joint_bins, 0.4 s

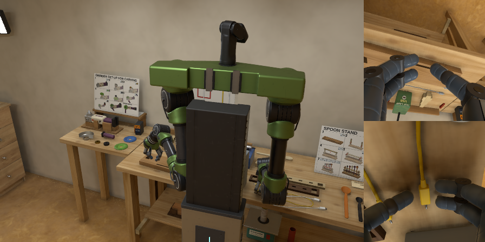R joints -10 -13 99 -10 -49 -151, 427 -158 857, -3 13 -99, -98 21 6, 25, tips 0 -22 130, 12 21 131, -12 21 130. L joints 40 -20 132 -24 -76 -120, 326 450 1037, 31 3 -95, -9 100 0, 15, tips 0 17 145, 12 -16 146, -12 -16 146. Torso joints 779. Base. Camera -1201 -209 2030, 87 28 -42, 30 -95 0

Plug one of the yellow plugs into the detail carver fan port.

128 128 127 128 129 128 39 128 132 128 128 125 128 128 125 128 128 128 128 128 128 128 32 128 128 128 128 128 128 128 128 128 128 128 128 128
